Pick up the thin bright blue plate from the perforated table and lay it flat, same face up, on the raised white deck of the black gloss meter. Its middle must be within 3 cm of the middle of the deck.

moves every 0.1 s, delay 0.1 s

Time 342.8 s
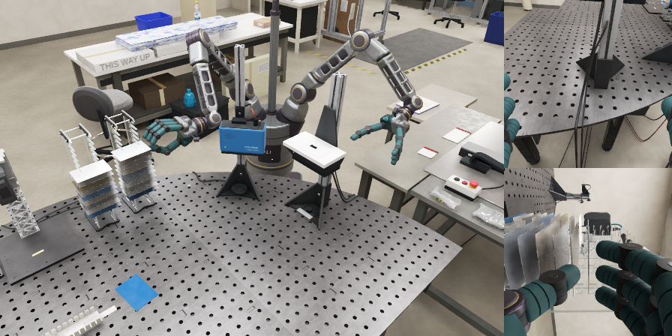C535 R383730626425500434500400500020t500474732i537523734m500523734r463523734e425651760 L658753661433538436430496571202t500620732i537383734m500383734r463383734e649652773

R489499493
R491499495
R495499498
hold
hold
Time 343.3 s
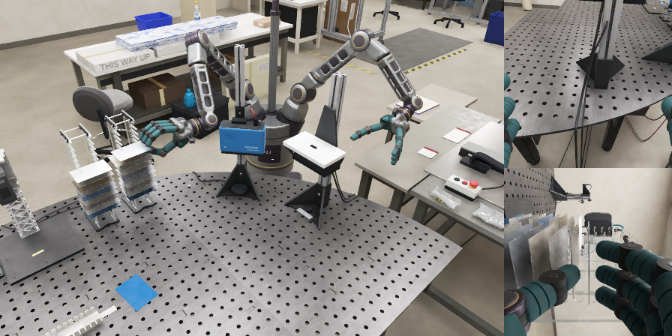C535 R379730623425500434500400500020t500474732i537523734m500523734r463523734e424652759 L658754661433538436430496571202t500620732i537383734m500383734r463383734e649652773

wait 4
R500499501
hold
hold
hold
R498499500
R497499499
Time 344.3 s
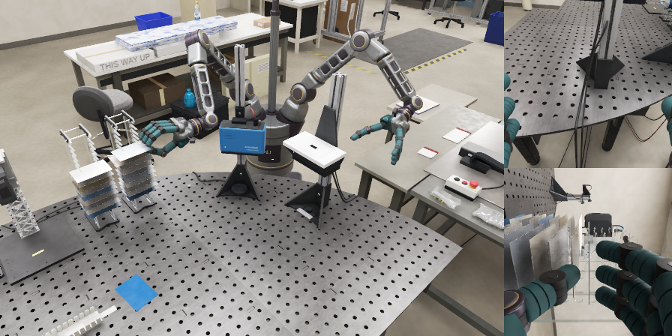C535 R380730623425500433500400500020t500474732i537523734m500523734r463523734e424652759 L658754661433538436430496571202t500620732i537383734m500383734r463383734e649652773

hold
R498498501
hold
hold
Rt500503500i500498500m500498500r500498500
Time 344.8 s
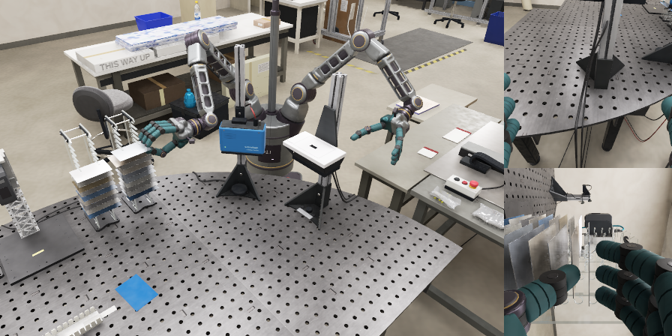C535 R379730622425500433500400500020t500474732i537523734m500523734r463523734e424652758 L658754661433538436430496571202t500620732i537383734m500383734r463383734e649652773

Rt500505500i500495500m500495500r500495500
Rt500505500
Rt500505500i500495500m500495500r500495500
Rt500505500i500495500m500495500r500495500
Rt500505500i500495500m500495500r500495500
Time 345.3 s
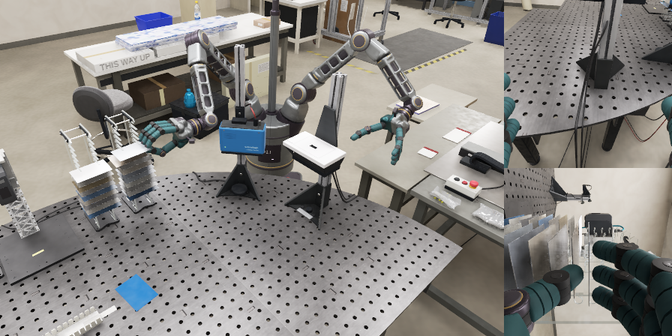C535 R379730622425500433500400500010t500480732i537518734m500518734r463518734e424652758 L658754661433538436430496571202t500620732i537383734m500383734r463383734e649652773

Rt500505500i500495500m500495500r500495500
Rt500505500i500495500m500495500r500495500
R499499501t500505500i500499500m500495500r500495500
Rt500502498i500499499m500499499r500499499
Rt500511494i500494497m500495497r500495497
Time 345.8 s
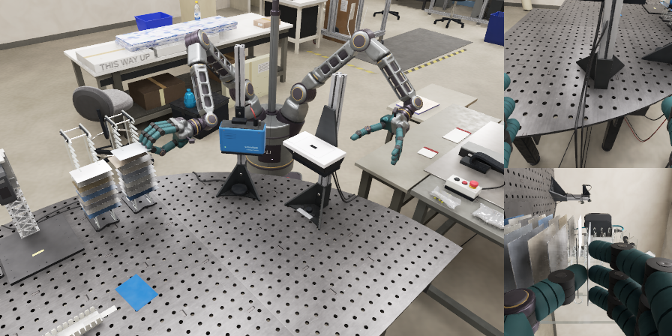C535 R379730622425500433500400500000t500485732i537513735m500512735r463512735e424652758 L658754661433538436430496571202t500620732i537383734m500383734r463383734e649652773

Rt500520489i500489495m500490495r500490495
Rt500524487i500487494m500487494r500487494
Rt500523489
Rt500522489
Ri500488495
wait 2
R501499503500500500500
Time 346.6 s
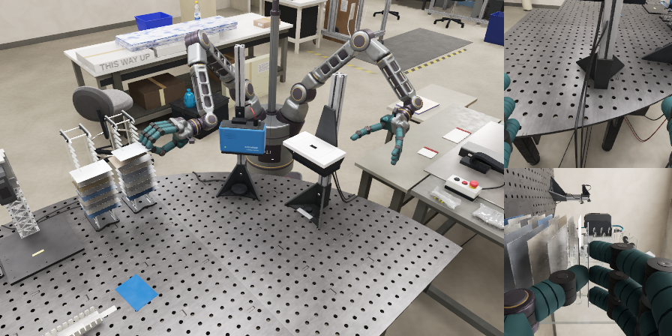C535 R379730622425500433500400500000t500488730i537512733m500511734r463511734e424653758 L658754661433538436430496571202t500620732i537383734m500383734r463383734e649652773

R503498504499500501500
R506496503498499502500
R509496500498498502500
R511496494498497502500e497506493
R512497488498495502500
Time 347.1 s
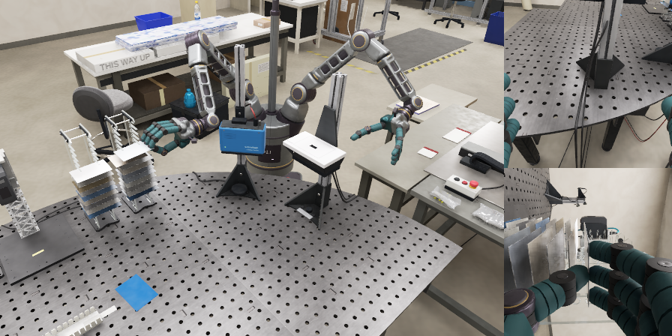C535 R383729622427496432503400502000t500488730i537511733m500511734r463511734e424653758 L658754661433538436430496571202t500620732i537383734m500383734r463383734e649652773

R512498485498494502500
R514498484497493503500
R516498483496492504500
R516499482495490504500
R516499482495490501500
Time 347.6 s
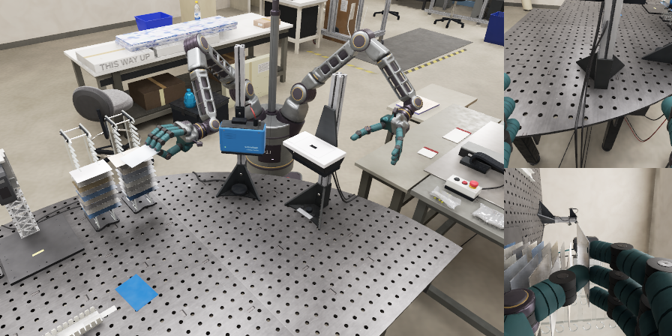C535 R391728613436489424507401508000t500488730i537512733m500511734r463511734e423656753 L658754661433538436430496571202t500620732i537383734m500383734r463383734e649652773

R516499483495491497500
R517496484497493491500
R518497485499494485500
R518498483500493482500
R516502480500493482500
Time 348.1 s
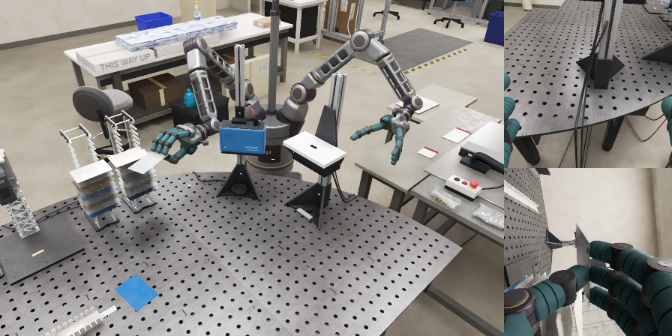C535 R401729603445493417491401514000t500488730i537512733m500511734r463511734e423658752 L658754661433538436430496571202t500620732i537383734m500383734r463383734e649652773

R512508474498493482500
R510515468497492482500
R507519466496492482500e486519487
R505519466496492482500e484522486
R501520466496494481500e484525483
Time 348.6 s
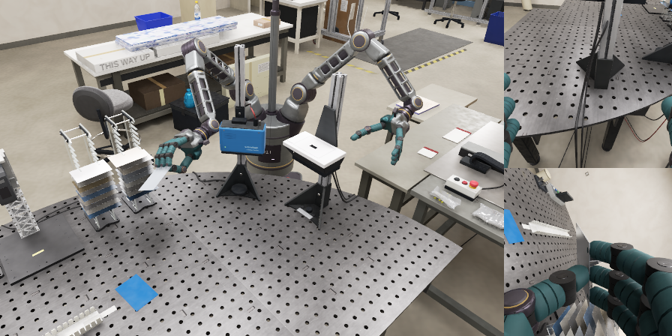C535 R408736587455506411458410515000t500488730i537512733m500511734r463511734e420661749 L658754661433538436430496571202t500620732i537383734m500383734r463383734e649652773

R498522465496495481500
R497524464496496481500
R496525464495496482500
R495524464495496481500t500521490i500487495m500487495r500487495
R494525465495497481500
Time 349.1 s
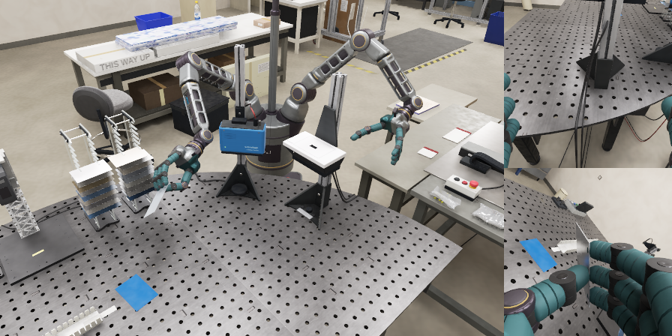C535 R408749566463514408430431518000t500488730i537512733m500511734r463511734e414675739 L658754661433538436430496571202t500620732i537383734m500383734r463383734e649652773

R493525466496498481500
R492527467496499482500
R489528468495501482500
R488529469495503482500
R487530470496504482500e499549477
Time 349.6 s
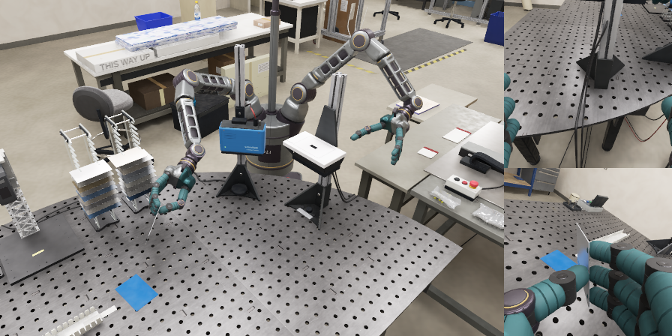C535 R404764547468519407411460522000t500488730i537511734m500511734r463511734e410695727 L658754661433538436430496571202t500620732i537383734m500383734r463383734e649652773

R487529470496504481500e501550478
R486530470496504481500
R487527471496504482500
R490523477496503486500
R493515484497502490500
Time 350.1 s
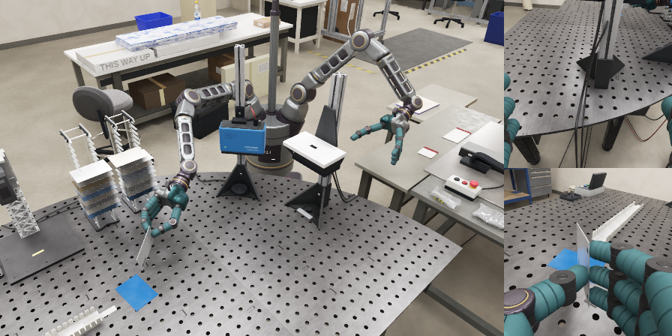C535 R398781530469526409405493531000t500488730i537511734m500511734r463511734e413718715 L658754661433538436430496571202t500620732i537383734m500383734r463383734e648652773

R495507493498501495500
hold
R499498502499501500500
hold
hold
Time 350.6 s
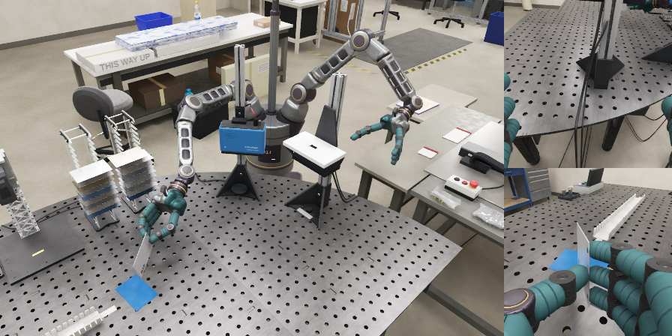C535 R397784527469526409405500532000t500488730i537511734m500511734r463511734e415725712 L658753662433538436430496571202t500620732i537383734m500383734r463383734e649652773

hold
R499498502
R503500495499499500500
R511505483498498500500
R520510472498496500500
R526512466497496501500
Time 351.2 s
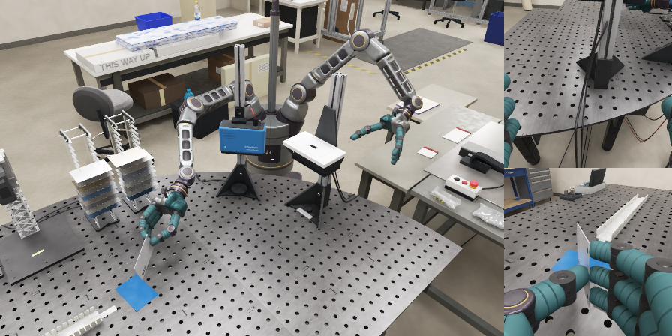C535 R399785523470525408405500531000t500488730i537511734m500511734r463511734e418729710 L658753662433538436430496571202t500620732i537383734m500383734r463383734e649652773

R524511467497497502500t500520490m500487494r500487494 L499498501
R521512473497498501500
R515510481497498501500
R508511492
R501510499
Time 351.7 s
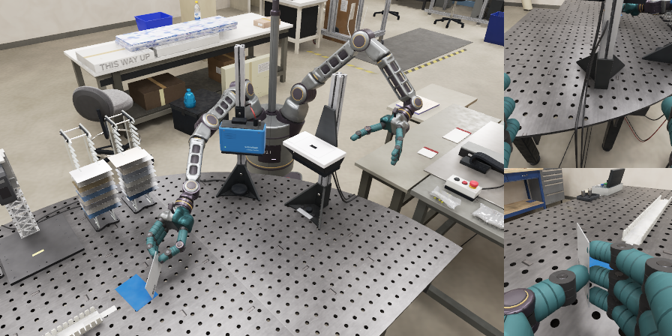C535 R409793507476523406403500525000t500488730i537511734m500511734r463511734e440747698 L658754661433538436430496571202t500620732i537383734m500383734r463383734e648652773

R496505503 L498497501
R493503504499501500500
R486501507500502500500
R482500508500503500500 L500499501
R478499510500503500500
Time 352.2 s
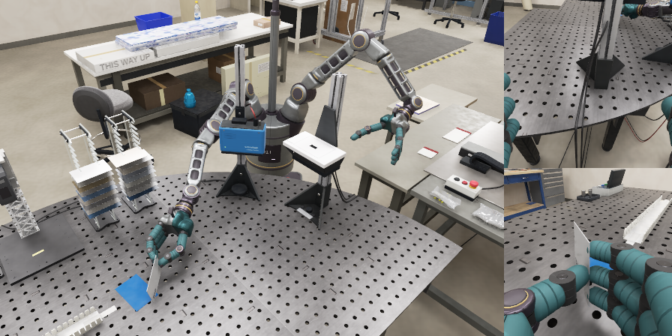C535 R408796507475521406403500526000t500488730i537511734m500511734r463511734e443754697 L658754661433538436430496571202t500620732i537383734m500383734r463383734e648652773

R479499510501502500500
R479498512501503500500
R482497515
R484497519502502499500
R485496522504502499500
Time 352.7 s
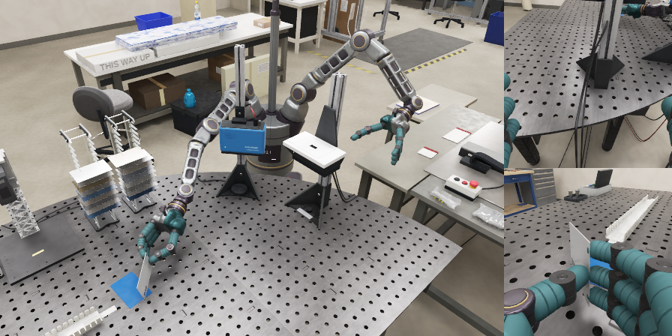C535 R397796510471521407405500530000t500488730i537511734m500511734r463511734e437752700 L658754661433538436430496571202t500620732i537383734m500383734r463383734e649652773

R488496523504501499500
R488496524504501499500 L499498501
R487497523505501498500
R488496521
R489496519504501499500t500519491i500486494
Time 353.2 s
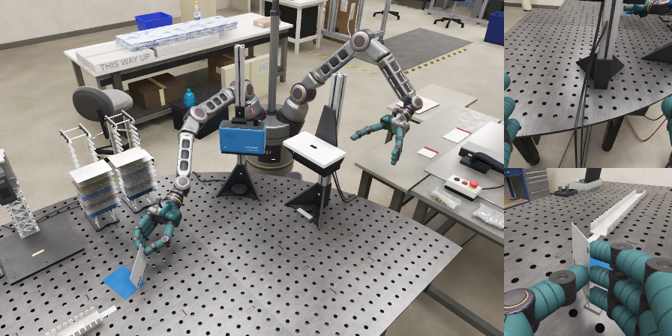C535 R390794521468526409406500533000t500488730i537511734m500511734r463511734e421738707 L658754661433537436430496572202t500620732i537383734m500383734r463383734e649652773

R491497516e492488505
R495498509e498495502
R497500504502500499500e502501498
hold
hold
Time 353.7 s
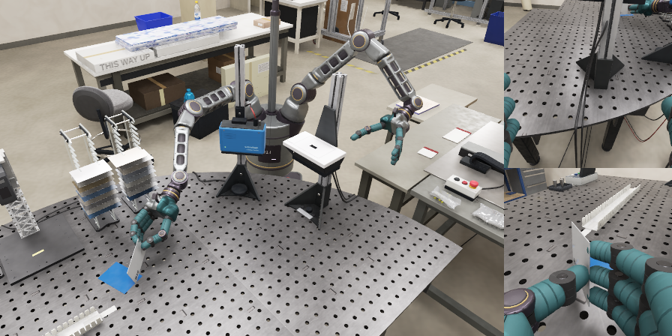C535 R387793527468529410406500534000t500488730i537511734m500511734r463511734e415732711 L658754661433538436430496571202t500620732i537383734m500383734r463383734e649652773

hold
R500494502
R498489502
R490488500499502501500
R479490497498504501500
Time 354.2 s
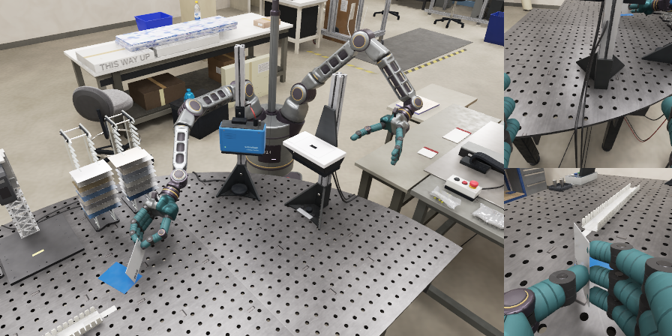C535 R386791527468529410406500534000t500488730i537511734m500511734r463511734e415731711 L658754661433538436430496571202t500620732i537383734m500383734r463383734e649652773

R466498494497506501500
R457501492496508502500
R459506493496508502500
R469507494496507502500
R481509499
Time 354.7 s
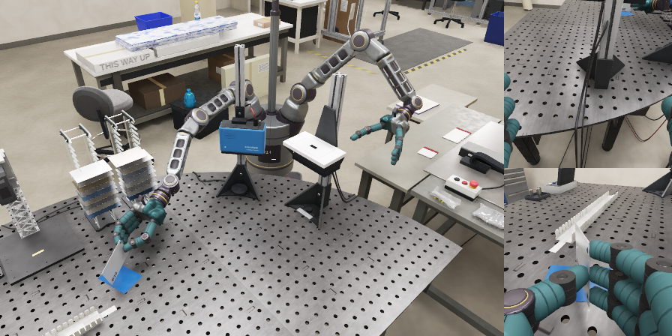C535 R368792522458525413410501544000t500488730i537511734m500511734r463511734e423742706 L658754661433538436430496571202t500620732i537383734m500383734r463383734e648652773

R494511502
R500507505
R504503507
R506500511501501500500
R508499515502501499500
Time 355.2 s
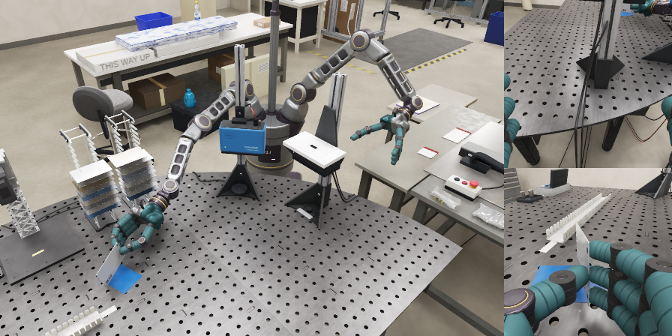C535 R365796523455522414411500546000t500488730i537511734m500511734r463511734e427750704 L658754661433538436430496571202t500620732i537383734m500383734r463383734e649652773

R511497519503500498500
R513497522504499498500
R515496527505499498500
R518497530505499497500
R519496532505499497500
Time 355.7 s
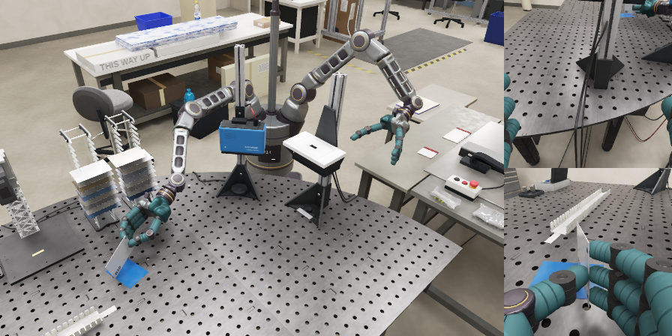C535 R373794533455525414412500547000t500488730i537511734m500511734r463511734e414734711 L658754661433537436430496572202t500620732i537383734m500383734r463383734e649652773

R519496532506498497500
R519496531506498497500
R518496531506499497500e490472516
R520496531506499497500
R519496531506499497500
